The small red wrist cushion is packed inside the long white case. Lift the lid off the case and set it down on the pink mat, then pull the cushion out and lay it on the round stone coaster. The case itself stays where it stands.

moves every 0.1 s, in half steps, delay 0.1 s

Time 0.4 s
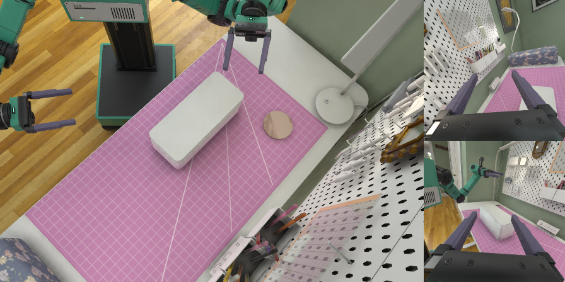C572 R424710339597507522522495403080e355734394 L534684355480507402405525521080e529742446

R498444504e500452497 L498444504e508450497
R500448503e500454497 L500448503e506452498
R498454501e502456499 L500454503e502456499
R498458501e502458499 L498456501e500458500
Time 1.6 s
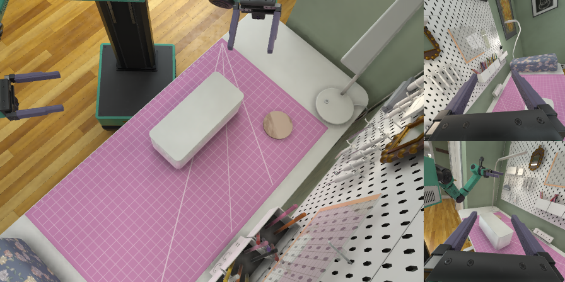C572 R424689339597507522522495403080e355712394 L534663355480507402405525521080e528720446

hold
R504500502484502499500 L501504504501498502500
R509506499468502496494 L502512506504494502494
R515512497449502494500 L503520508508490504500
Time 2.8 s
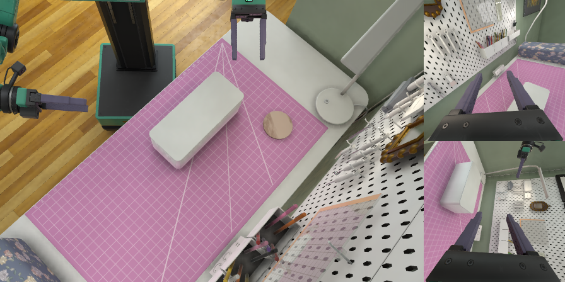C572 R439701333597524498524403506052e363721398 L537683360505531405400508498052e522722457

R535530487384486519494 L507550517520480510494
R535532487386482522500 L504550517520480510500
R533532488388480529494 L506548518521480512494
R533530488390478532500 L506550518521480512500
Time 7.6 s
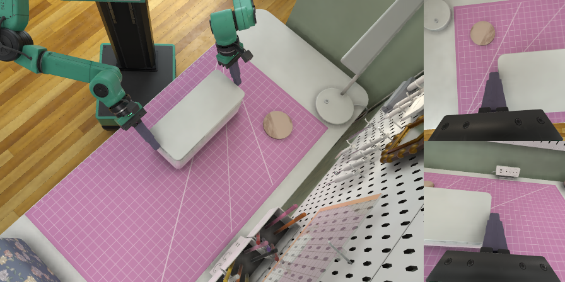C572 R478746320558559443430499428000e376712385 L542747377531591471432500427000e529712464

R503472505 L496474498
R503482505 L494482499
hold
hold
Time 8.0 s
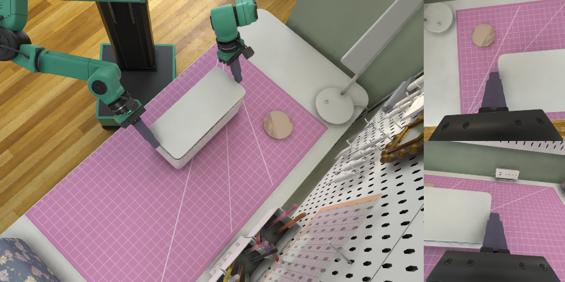C572 R478742320558559443430499428000e376710384 L542743377531591471432500427000e531711463

hold
R495494503500500497500 L493496490498504501500
R484496499500504497500 L489496478500508500500
R473496493502508499500 L484496464499510498500
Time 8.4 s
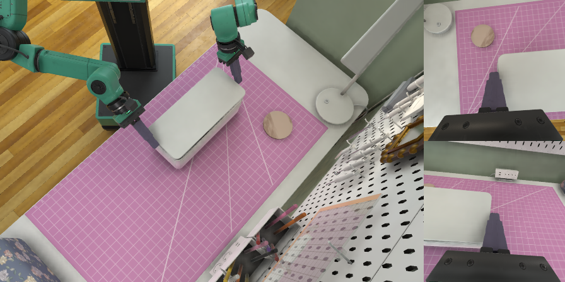C572 R477742320557559443430499429000e375711384 L541743376530591471431500428000e531711462

R463496490500512500500 L481496452497514500500
R451496486499516498500 L473496438498520501500
R443496482500518497500 L469496426498522501500
R440496481502520499500 L466496421497524502500
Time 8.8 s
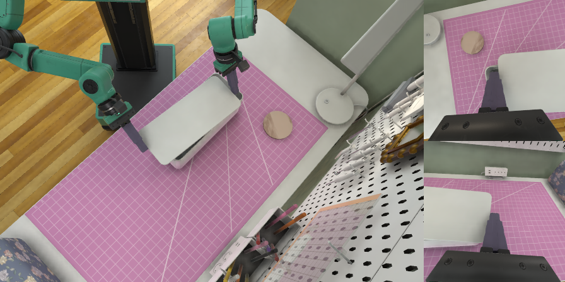C572 R466742315550558436421499438000e369711386 L537743363527591468422501437000e538707450

R440496481502522499500e480508514 L465496420497524502500
R441498483500522500500 L463494421497524502500
R444496483499522498500 L465494420498524501500e511478426
R444496483499520498500 L464494418497524502500e494504426
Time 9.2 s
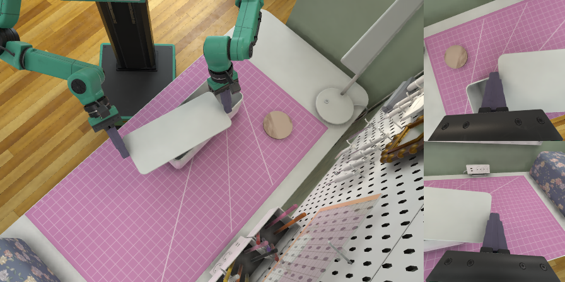C572 R454742311540559430413499450000e366712388 L532743348522591465414501449000e543701438

R444496483502522499500 L461494417496524501500e478526427
R444496483502522499500 L458494417496524501500
R446496482500522500500 L456494418497524502500
R446496482500522500500 L454494418497524502500
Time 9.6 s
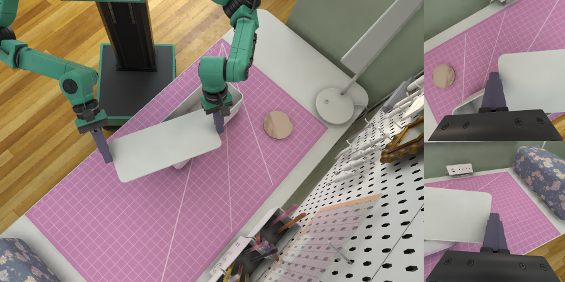C572 R441742307527559424406499467000e362713390 L524743329515591461406501465000e537706419

R448496483499522498500 L454494418497524500500
R450496484500522497500 L452494416497524500500
R450496484502522499500 L451496417497524502500
R452498485500520500500 L451496417497524502500
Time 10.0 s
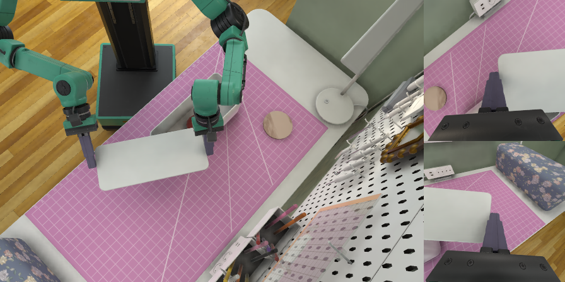C572 R431742303516559421402500481000e361713391 L516743313510591460402501479000e530707407

R455498485499520498500 L450494420497524502500
R459496487499520498500 L452494426496522501500
R464496487500518500500 L455494434496520501500
R470496489500514500500 L461494442497516502500
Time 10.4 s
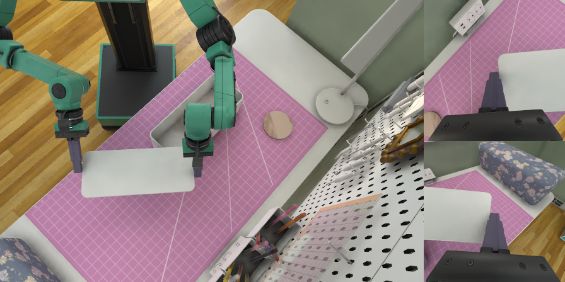C572 R422742300503558419400500496000e360713392 L507743297503591458400501495000e519704393

R474496491499512498500 L465494451498514501500
R478496493500512497500 L467496460498512501500
R484496494502510499500 L471494467498512501500
R489494495500506500500 L479494473
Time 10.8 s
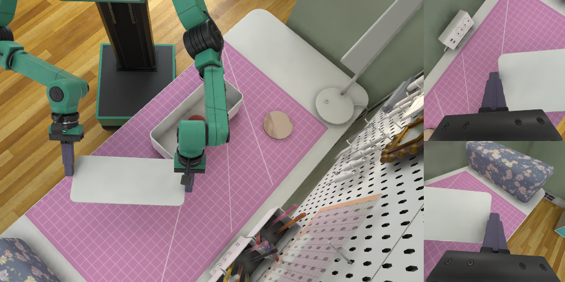C572 R416742297496559419400500505000e361713391 L501743286499591459400501504000e510697384

R493496497499504498500 L483494483497506502500
R497496500499502498500 L488496494
hold
hold
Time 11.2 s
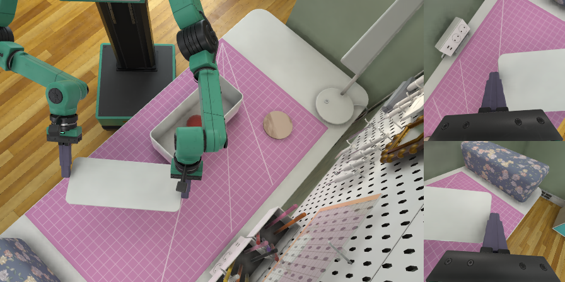C572 R414742296493559419400500508000e361713391 L499743283497591458400500507000e506693381

hold
R501500502 L494500502500502500500
R501510502e504514499 L494510502e498506497
R501524502e504530499 L493524505e499524498
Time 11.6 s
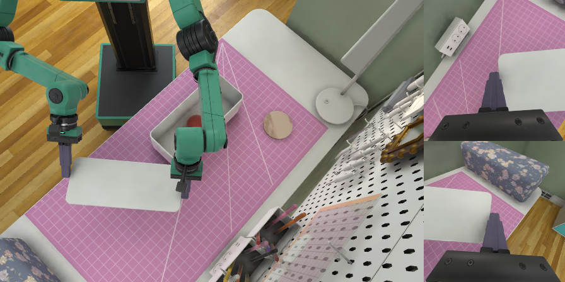C572 R414743296493559419400500508000e361713391 L499743283497591458400501508000e506693381

R504538502e504540499 L495538503e499538498
R504548502e504544499 L497546502e496542498
R504548502e504546499 L495546503e496544498
R504542502e503544498 L495544503e497542500
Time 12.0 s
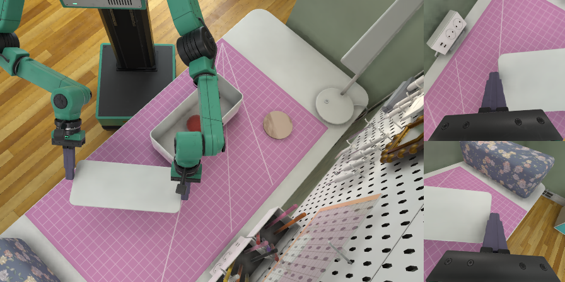C572 R414754296493559419400500508000e361723391 L499754283497591458400501508000e506703381

R504540502e503544498 L495542503e496542498
R504538502e503544498 L495540503e496542498
R501538502e503544498 L496540505e497542500
R503538500e503542498 L496538505e497542500
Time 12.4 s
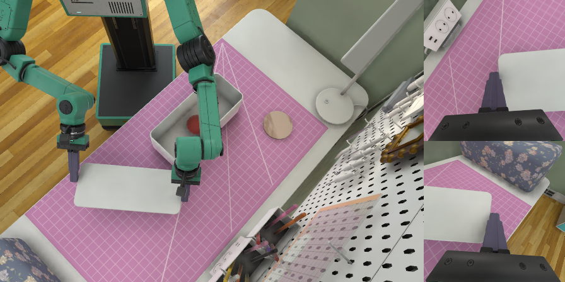C572 R414762297493559419400500508000e361731391 L499763283497591458400501508000e506710381

R504538502e503542498 L495538503e496540498
R502538503e503542498 L495540503e496540498
R501534502e503540498 L495534503e499540498
R503522500e502534496 L495522503e499534498
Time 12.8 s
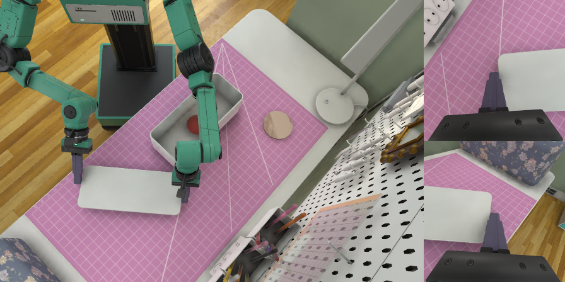C572 R414771297493559419400500508000e361740391 L499772283497591458400501508000e506719381

L495508503
hold
hold
hold
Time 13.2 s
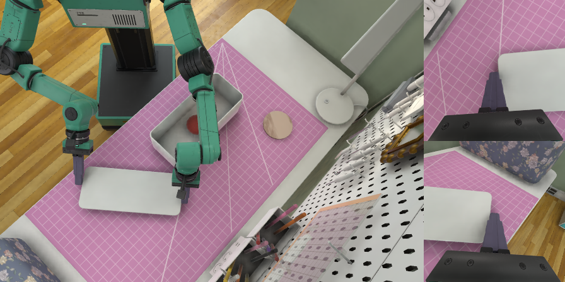C572 R414773296493559419400500508000e361744391 L499774283497591458400501508000e506724381

hold
R504512502 L495508503
R504522502 L495520503
R504522502 L495524503
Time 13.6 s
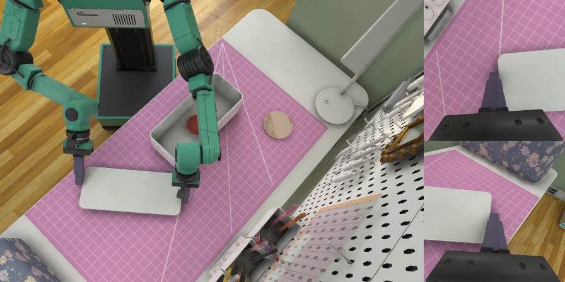C572 R414775297493559419400500508000e361745391 L499776283497591458400501508000e506724381

R504518502 L495520503
R502514503 L495512503
R501508502 L495506503
R495504503 L502502503
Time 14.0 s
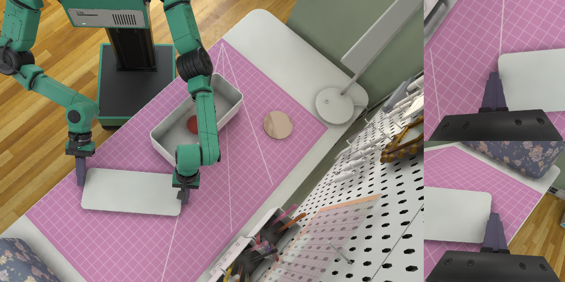C572 R414779297493559419400500508000e362746392 L499780283497591458400501508000e505725381

R490502503 L507498503
R488500501 L508498501
hold
hold
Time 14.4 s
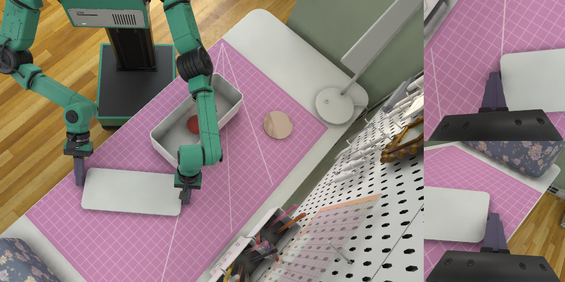C572 R413779297494559419400500508000e360746393 L500780282497591458400500508000e505725381

hold
hold
hold
L500498507
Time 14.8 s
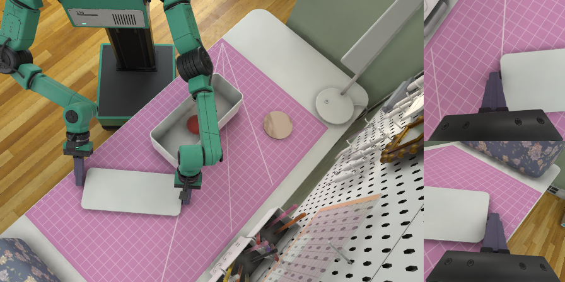C572 R413779297494559419400500508000e360746393 L500780282497591458400500508000e505725381

hold
hold
hold
R497482502 L500480503
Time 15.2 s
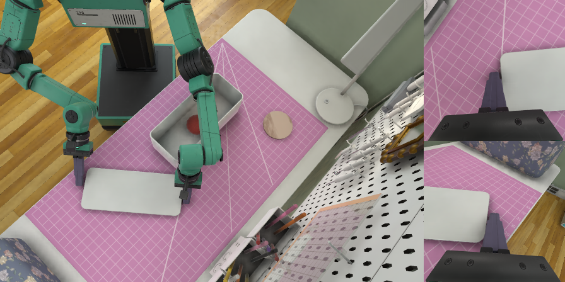C572 R413779297494559419400500508000e360746393 L500780283497591458400500508000e506725381

R493464505500500500524 L500458503
R490444514 L500430503
R493432527500500500540 L498412504
R497428537500500500540 L499400508500498500500
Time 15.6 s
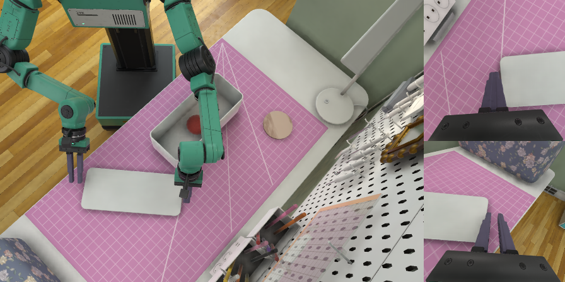C572 R412771299494559419400500508030e358744392 L500770283497591458400500508000e507723381

R500430542500500500540 L500400514500496500514
R500446534 L504408534501488502513
R500464524 L508420556504480502530
R500482514 L510444576506470501500
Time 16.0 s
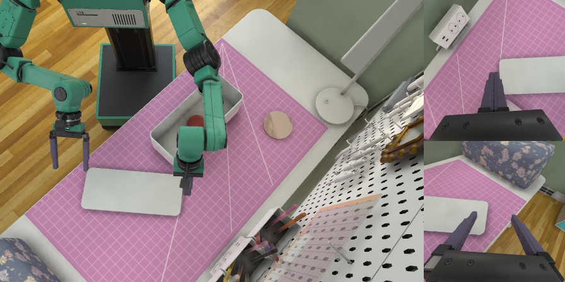C572 R411758306494559419400501507080e354741393 L501748289500591458400499500014e513718382

L511468591506464501534
L512488597507462503500e556514541
L512498600508464504517e555506542
L512502600508464504500e549500541
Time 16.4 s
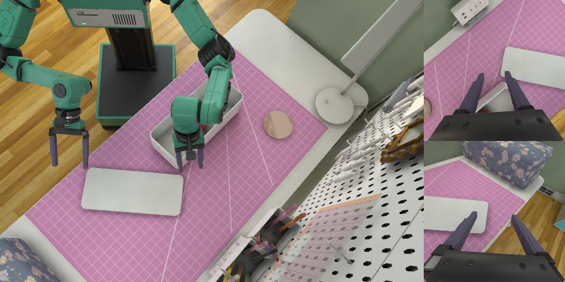C572 R412757307494559419400500507080e354741392 L504743306508592461403499477061e521721388

L512502600508462504516e547488542
L512502600510462503500e550472546
L511502598510462503500e544466545
L511504598510462503500e541470547
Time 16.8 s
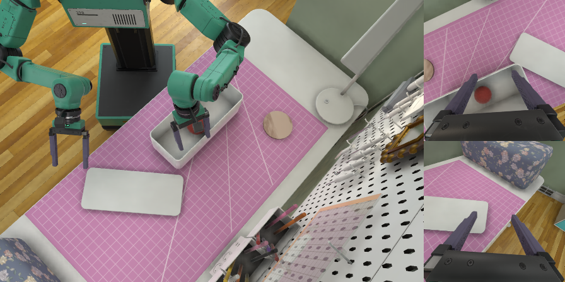C572 R412757307494559419400500507080e354741392 L506744327516593468413498451080e533719398

R498498501 L511512598509464506500e535482549
L509534589513468508500e524500544
L506554574516472513500e520504542
L503574545518482514500
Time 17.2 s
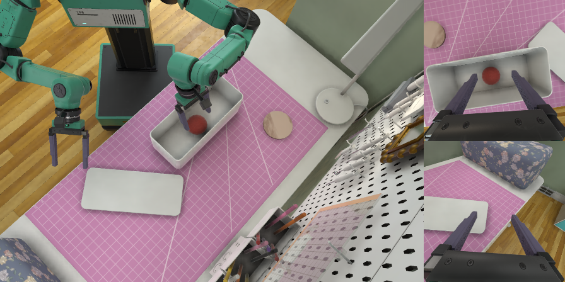C572 R411756307494559419400500507080e354741392 L508749346519596479427499431080e541715409

L501582519518492514500
L499568506514498512500
L500546503509500509500
L500522503
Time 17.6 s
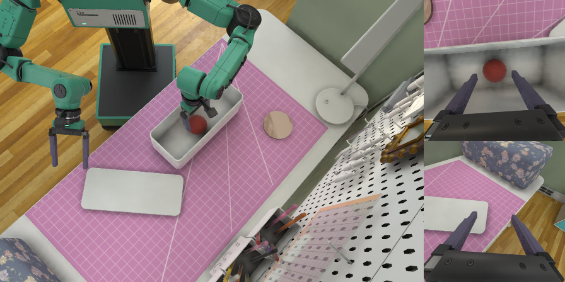C572 R412757307494559419400500507080e355741392 L509765349510599491431500427080e542718414

hold
hold
hold
hold
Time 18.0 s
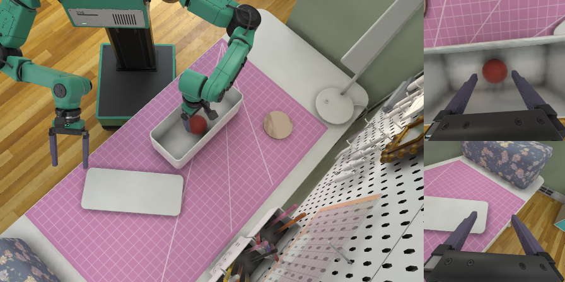C572 R412757307494559419400500507080e354741392 L509766350510599491431500427080e542718414

hold
L499498498
hold
hold
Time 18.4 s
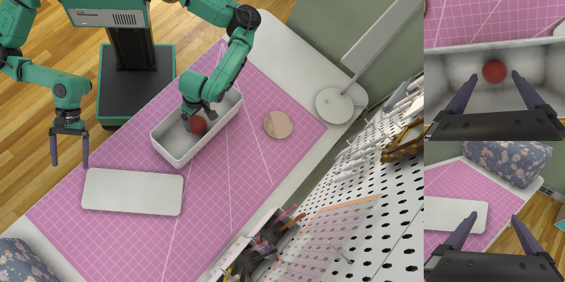C572 R412757307494559419400500508080e355741392 L509766349510599491431500427080e542718414

hold
L500514500497500500500
L500530500
L501542502499500498500
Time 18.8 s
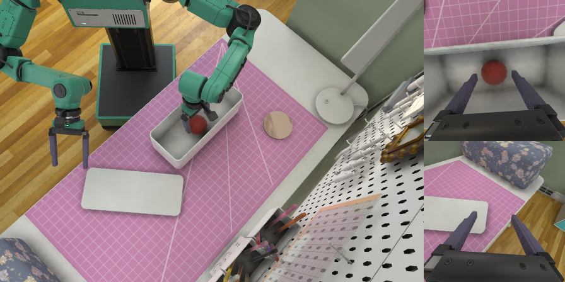C572 R411757307494559419400500507080e354741392 L509769349510599490431500427080e543719415

L501546502499500498500
L500542500
L500532500
L498518501
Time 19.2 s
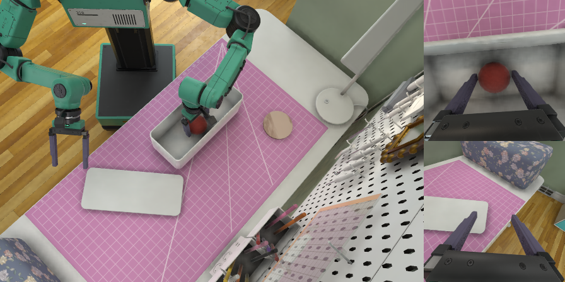C572 R411757307494559419400500507080e354741392 L509777349511599490431500427080e542720415

hold
hold
L500498503499500498474
hold
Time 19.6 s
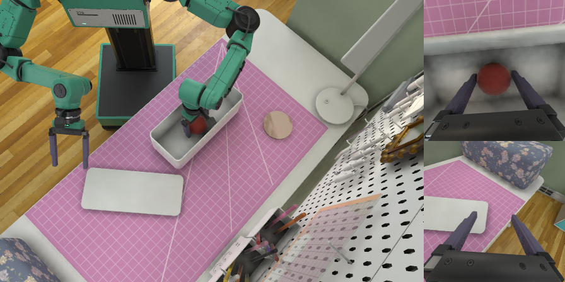C572 R412757307494559419400500507080e354741392 L509779349511599490431500427072e542721415

L500498503500500500500
hold
L498496501
L498484501
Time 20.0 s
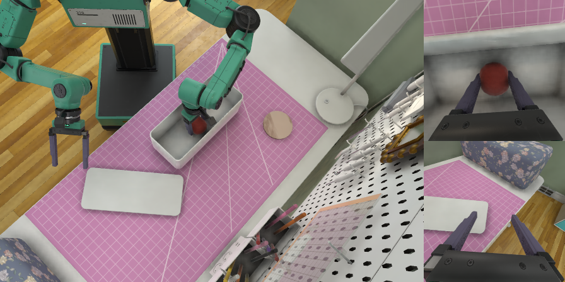C572 R412757307494559419400500507080e354741392 L509779349511599490431500427056e542721415

L498466501
L500442503
L500422503
L498410501
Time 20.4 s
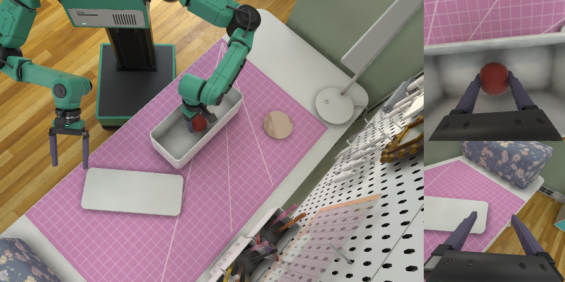C572 R412757307494559419400500508080e354741392 L509770349511599490431500427056e543719415

L498406501
L498410501
L497418502e494476477
L498438501e496474483
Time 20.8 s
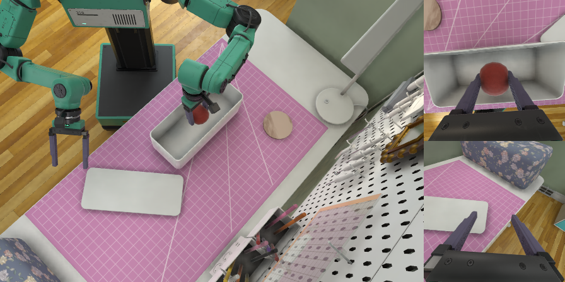C572 R411757307494559419400500508080e355741392 L509751349511599489431500427056e542716412

L500458503e497478490
L500480503
hold
L498498501
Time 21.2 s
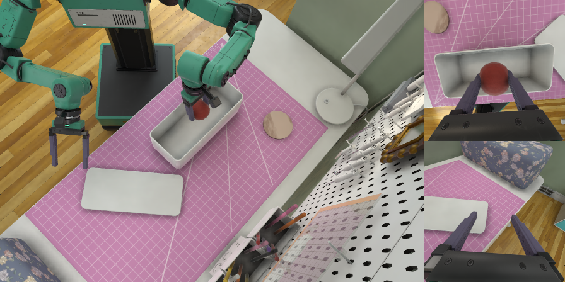C572 R411757307494559419400500508080e355741392 L509744349511599490431500427056e541711410

hold
L501498502
L517498503499502498500
L537498503495504496500
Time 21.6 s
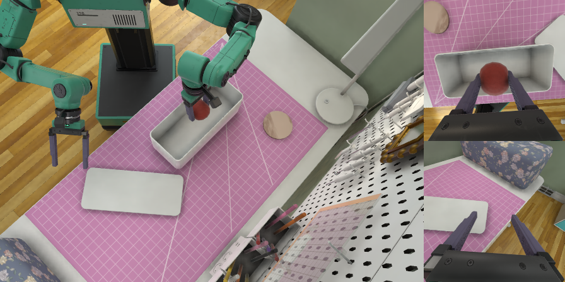C572 R411757307494559419400500507080e355741392 L510744349511599490431500427056e541711410

L565498505492506496500
L588498506490508493500
L601498507489510491500
L605498506490512490500
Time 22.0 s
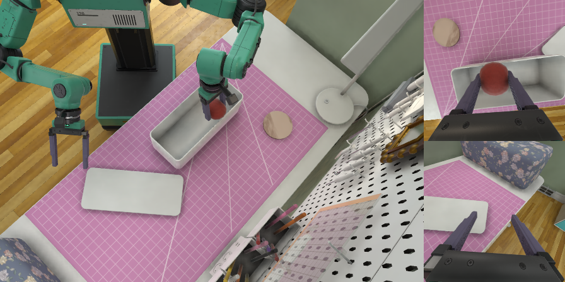C572 R412757307494559419400500507080e354741392 L528744350515597482427499432056e546708423

L606496508490512490500
L606496508489510491500
L606496508487510489500
L605496506487510489500
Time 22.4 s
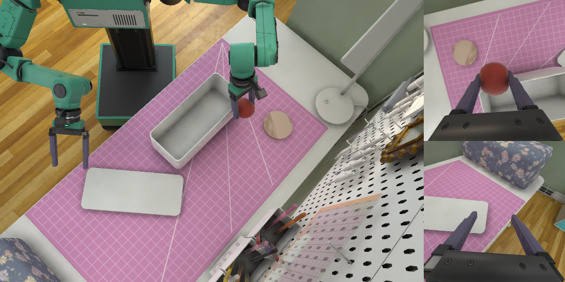C572 R412757307494559419400500507080e354741392 L548744351519595475422499437056e548705433

L605498506487510489500
L605504506489510491500
L598518506489510491500
L588536506489510491500
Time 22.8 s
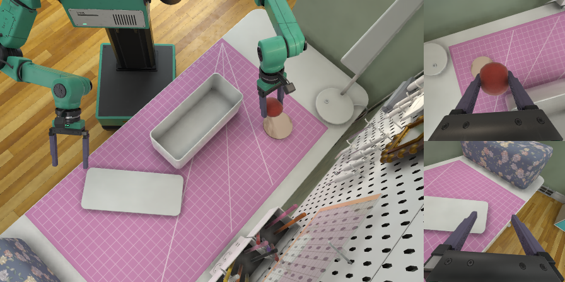C572 R412757307494559419400500507080e355741392 L571744352522591465417499444056e548702442

L566558502493506493500
L541578503495504496500
L516590501496502498500
L501592502
